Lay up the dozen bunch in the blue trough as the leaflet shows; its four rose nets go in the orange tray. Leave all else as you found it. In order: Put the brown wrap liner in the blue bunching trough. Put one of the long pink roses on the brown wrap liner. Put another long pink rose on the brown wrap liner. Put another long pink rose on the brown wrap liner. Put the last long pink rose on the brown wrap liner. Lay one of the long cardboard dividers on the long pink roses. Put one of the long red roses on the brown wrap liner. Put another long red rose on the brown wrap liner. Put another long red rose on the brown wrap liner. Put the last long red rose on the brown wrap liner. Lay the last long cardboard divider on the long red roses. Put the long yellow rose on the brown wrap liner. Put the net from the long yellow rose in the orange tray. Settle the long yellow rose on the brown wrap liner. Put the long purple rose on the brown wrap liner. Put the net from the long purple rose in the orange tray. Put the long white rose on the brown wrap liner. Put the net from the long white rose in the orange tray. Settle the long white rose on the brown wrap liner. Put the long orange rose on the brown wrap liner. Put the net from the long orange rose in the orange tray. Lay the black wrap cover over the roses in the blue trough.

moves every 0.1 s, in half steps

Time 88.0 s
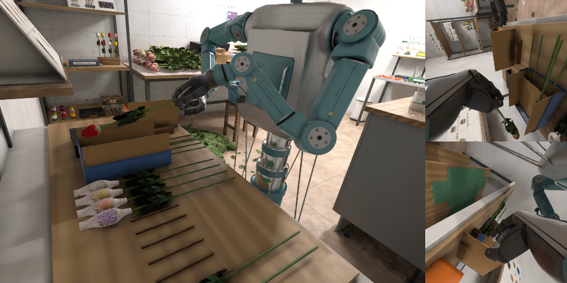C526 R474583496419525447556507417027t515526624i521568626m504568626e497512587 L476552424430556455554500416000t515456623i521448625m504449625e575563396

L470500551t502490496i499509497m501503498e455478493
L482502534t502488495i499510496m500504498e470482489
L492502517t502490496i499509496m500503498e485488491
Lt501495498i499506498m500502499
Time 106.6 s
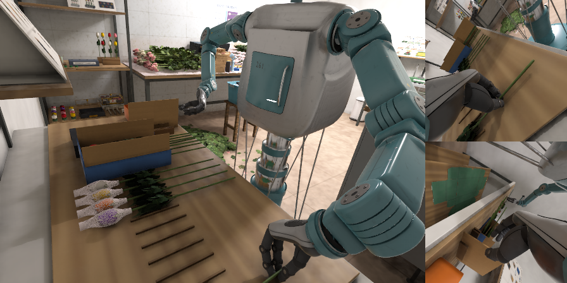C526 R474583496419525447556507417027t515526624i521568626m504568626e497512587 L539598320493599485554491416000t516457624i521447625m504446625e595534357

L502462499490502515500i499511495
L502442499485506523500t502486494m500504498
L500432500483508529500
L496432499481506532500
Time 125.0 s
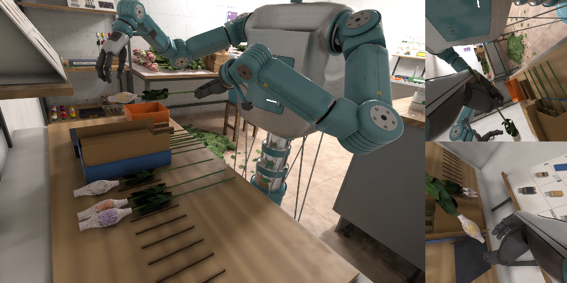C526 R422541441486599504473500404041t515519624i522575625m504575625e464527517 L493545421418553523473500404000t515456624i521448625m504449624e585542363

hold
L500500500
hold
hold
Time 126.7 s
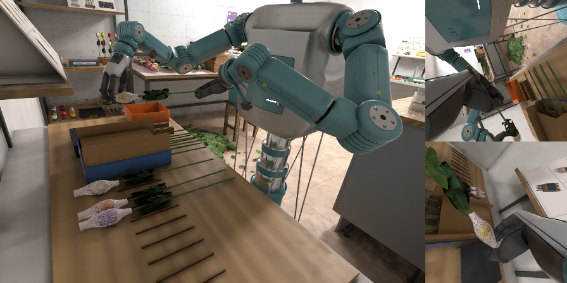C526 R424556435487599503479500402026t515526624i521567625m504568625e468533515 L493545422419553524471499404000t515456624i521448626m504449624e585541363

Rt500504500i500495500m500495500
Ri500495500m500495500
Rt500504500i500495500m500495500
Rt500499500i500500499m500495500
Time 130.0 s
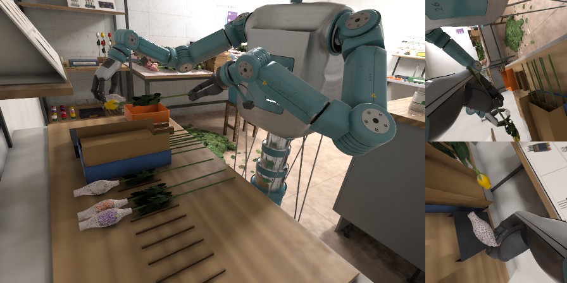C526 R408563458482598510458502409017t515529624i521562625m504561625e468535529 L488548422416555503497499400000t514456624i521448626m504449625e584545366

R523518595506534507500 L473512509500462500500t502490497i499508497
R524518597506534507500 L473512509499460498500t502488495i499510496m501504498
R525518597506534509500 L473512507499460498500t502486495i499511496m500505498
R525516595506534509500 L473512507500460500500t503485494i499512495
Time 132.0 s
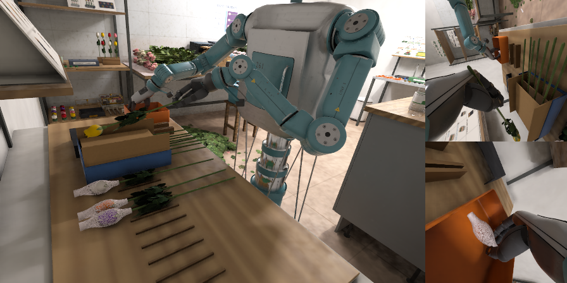C526 R419596510479593530417500444017t515529624i521561625m504561625e492542567 L477555424427556461547500412000t515456624i521448626m505449625e575558386

R500500500t500499500i500501500m500501500 L499552488
R500496500t500499500i500502500m500502500 L497552490
R500480500t500498500i500503500m500503500 L499546496504498491500
R500462500t500498500i500503500m500503500 L502542499511496480500
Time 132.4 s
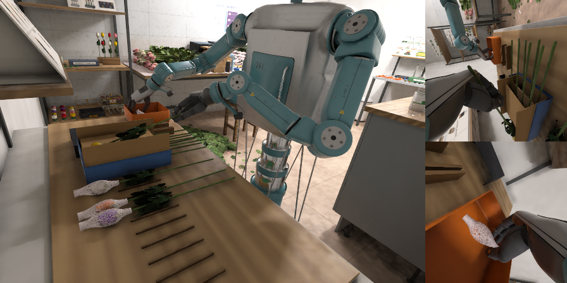C526 R419594510479593530417500444021t514527625i521564625m504563625e492541567 L477566422429559461548499412000t515456624i521448626m505449625e579560387

R499442502t500497500i500504500m500505500e483468515 L504536499516496473500
R499432502t501499500i500504500m500505500 L504532499517496471500
R499434502 L504532501517494471500t501493497e480496509
R498442501 L502532501515494471500e481498513
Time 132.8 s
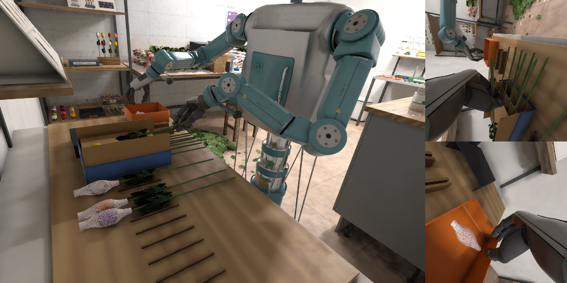C526 R419579510479593530417499444028t515525625i522568625m504568625e489535570 L479575422446578468551500414000t514456624i521448626m505450625e576559387

R498458501 L502530499514494474500
R500474500 L499524498511496480500
R500486500 L500520500509498485500
L500512500506498490500
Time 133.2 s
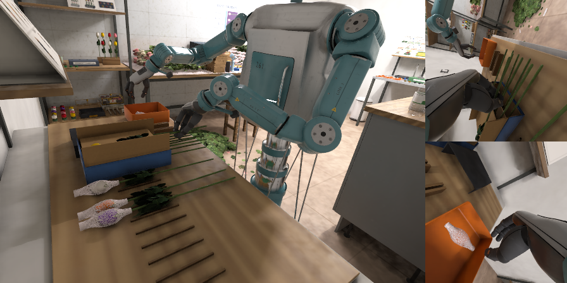C526 R419574510479593530417500444028t515525625i522569625m504569625e487532571 L479580422458587473554499416000t514456624i521448626m505450625e573559389

L500506500503498495500t501498499i500503499m500499500
Lt501506500i500494500m500493500
Lt501512501i500490500m500490501
Lt501512501i500490500m500490500
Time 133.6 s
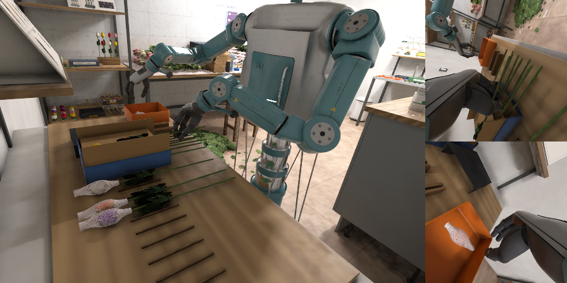C526 R419574510479593530417500444028t515525625i522569625m504569625e487532571 L479580422459587473554500416002t515461624i521444626m505444625e572559389

hold
hold
hold
hold
hold
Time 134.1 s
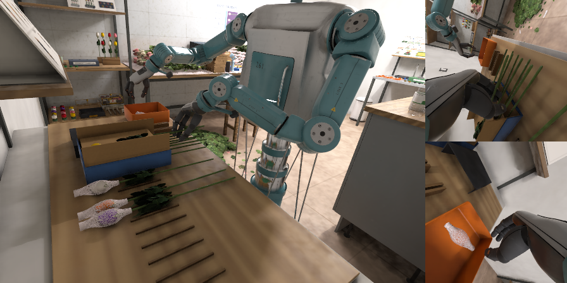C526 R419574510479593530417500444028t515525625i522569625m504569625e487532571 L479580422459587473554500416017t515469624i521437626m504438625e572559389

R501488479499494498500t500499500i500501500m500501500 L498478501
R502474452497486495500t500498500i500502500m500502500 L499456496m500499500
R502464427496478493500 L509442479503500495500
R502460413494474493500t500498500m500502500 L522446457508500490500t500501500i500499500m500499500
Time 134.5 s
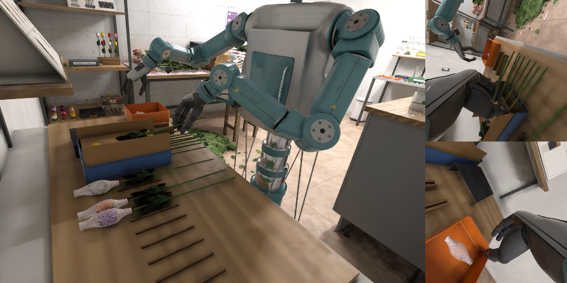C526 R419569499480595526424501435032t515523624i522570625m504570625e483533566 L480571419461589475554500416017t515469624i521437626m504437625e570556387

R504454404494472493500 L533468436510500485500
R503450402494472493500t500498500i500502500m500502500 L541494419511500480500t500502500m500499500
R501450401494470493500 L543510412513498478500t500501500
R501450401494470491500t500498500i500502500m500502500 L543512410513498478500t500501500i500499500m500498500
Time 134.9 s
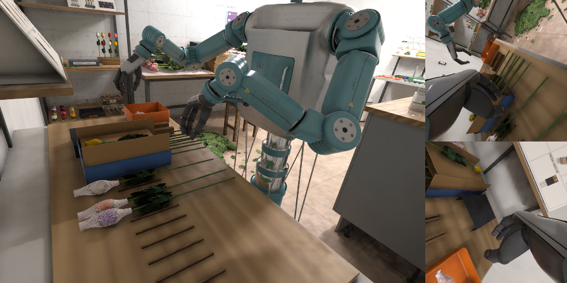C526 R420558477480596517440502420035t515522624i522572626m504572625e475535551 L490570403474595483555500416020t515471624i521436626m504436625e575552377

R501452401494472491500 L540512409513500478500e528484466
R499452403494472493500t500498500i500502500m500502500 L539516411513500480500t500501500i500499500
R500454405494470493500 L535534422510498483500
R500456407494472493500t500498500 L529552437507498488500
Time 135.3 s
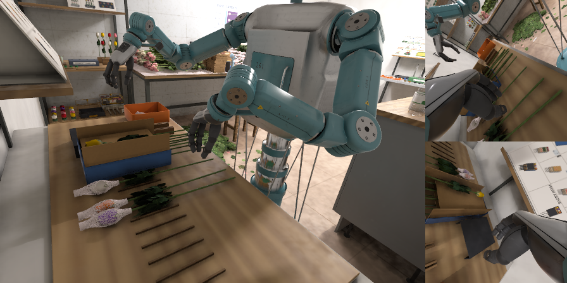C526 R420548456483598510458502409039t515520624i522574626m504574625e468532533 L498576386487599491555500417021t515471624i521435626m504435625e582549371

R503460417494476493500 L521560455502500493500
R503464431495478495500i500501500m500501500 L515560471
R503472450495484497500 L509546485
R503482464497490497500 L506532492
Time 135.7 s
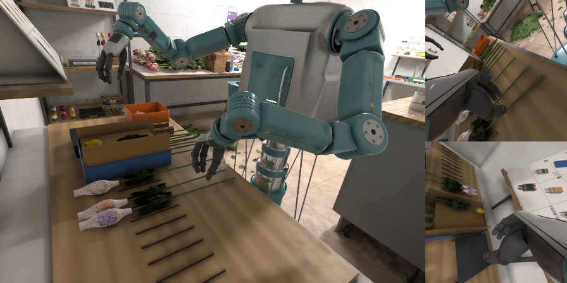C526 R421541442486599505472500404041t515519624i522575626m504575625e464527519 L501587380489599492555500416022t515471624i521435626m504435625e586550371

R501492481 L503516495
hold
hold
hold
hold
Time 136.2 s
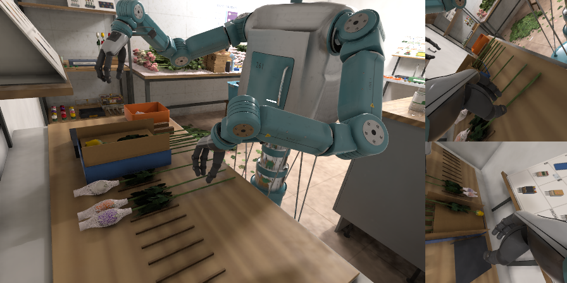C526 R421541441486599504473500404041t515519624i522575626m504575625e464526517 L502588380489599492555499416022t515471624i521435626m504435625e586550371

L496478507
L491452515
L486430526
L481420536
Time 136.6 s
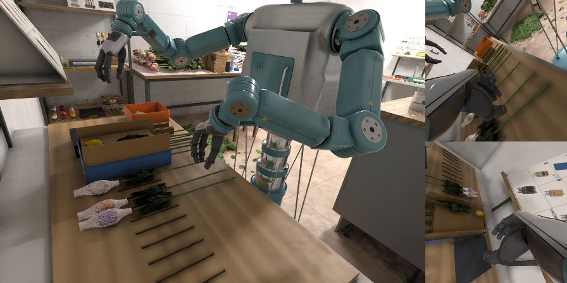C526 R421541441486599504473500404041t515519624i522575626m504575625e464526517 L500577384488599491555499416022t515471624i521435626m504435625e584549370

L471426553502504499500
L463440570502508499500
L456462584500510500500
L453480589500510500500
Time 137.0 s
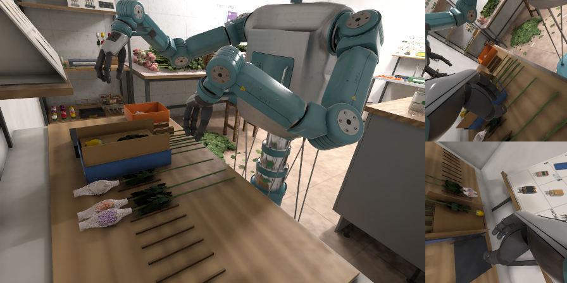C526 R421541441486599504473500404041t515519624i522575626m504575625e464526517 L491566399488599492550499413022t515471624i521435626m504435625e572546372

L451490589500510500500
L451494587500510500500
L454504578500508500500
L461512564500506500500e462488527
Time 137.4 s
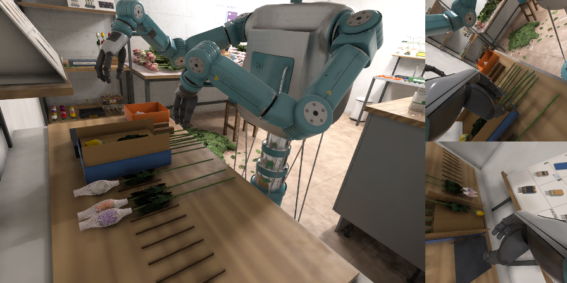C526 R421541441486599504473500404041t515519624i522575626m504575625e464526517 L482566415489599493545499411022t515471624i521435626m504435625e559545381

L474518542e479490514
L486518524
L495512512
hold
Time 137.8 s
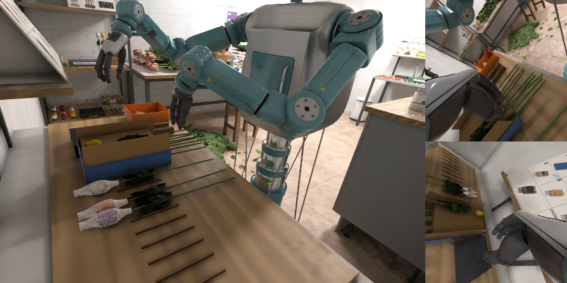C526 R421541441486599504473500404041t515519624i522575626m504575625e464526517 L478569421488599493544499410022t515471624i521435626m504435625e555543383

hold
L499500498
L499502498
L499514496502502501500
L498528492t500499500i500501500
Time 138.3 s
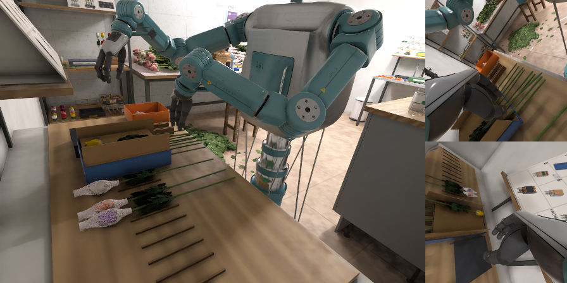C526 R421541441486599504473500404041t515519624i522575626m504575625e464526517 L478571421488599494543500410022t515471624i521435626m504435625e556544383

L498538492m500501500
L496538493t500498500i500502500m500502500
L497530495t500496499i500503499m500501500
L498520499t500498500i500503500m500501500
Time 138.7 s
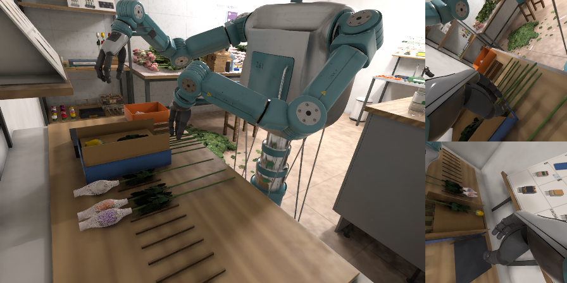C526 R421541441486599504473500404041t515519624i522575626m504575625e464526517 L477578419488599494543500410017t515469624i521438625m504436625e557546384

L500512500t500496500i500506500m500504500
L500506500
L501504498t500496500i500506500m500504500
L500504500t500496500i500506500m500505500
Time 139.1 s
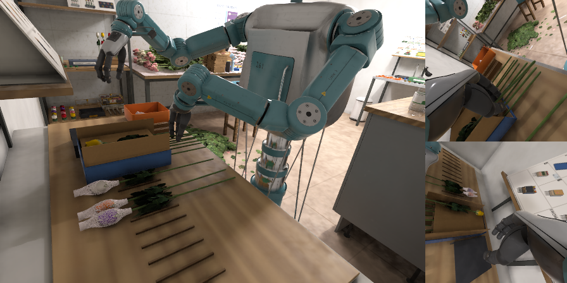C526 R421541441486599504473500404041t515519624i522575626m504575625e464526517 L477579419488599494543500410008t515465624i521444626m504440625e558547384

L500502500t500496500i500506500
Lt500496500i500505499m500505500
Lt500496500m500505500
Lt500496500m500505500
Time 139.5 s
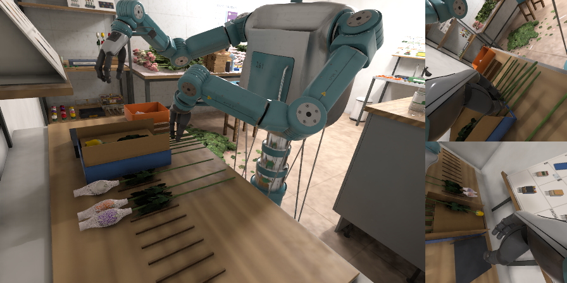C526 R421541441486599504473500404041t515519624i522575626m504575625e464526517 L477580419488599494543500410000t516461625i521449625m504446625e558547384

Lt500498499i500502499m500500499
L500500500501498502500t501491496i499507497m500501498
L499500502501494502500t501484493i498512495m500503497
L499500502500492500500t502482493i498513495m500505498
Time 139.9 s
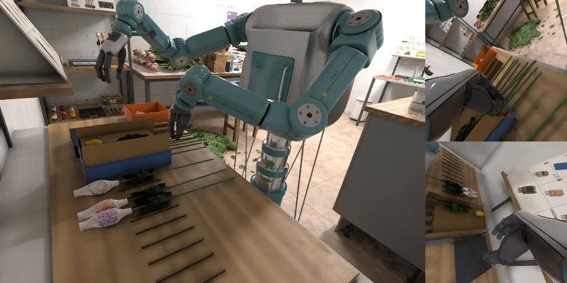C526 R421541441486599504473500404041t515519624i522575626m504575625e464526517 L477580419487599494545501411000t515457623i520450625m504448623e558547384

L497500503500490500500i499512495m500504499
L497500505500490500500m500503499
L499500504500488500500t503485494
L499500502500490500500i499512495m500503498
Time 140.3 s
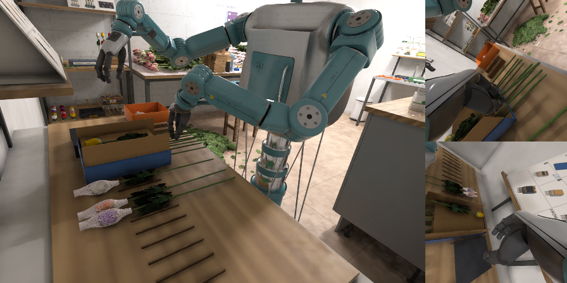C526 R421541441486599504473500404041t515519624i522575626m504575625e464526517 L477580420488599493552501415000t514456623i522451625m504449624e559548385

L498500501500492500500i498512495
L499500502500494500500
L499500502
hold
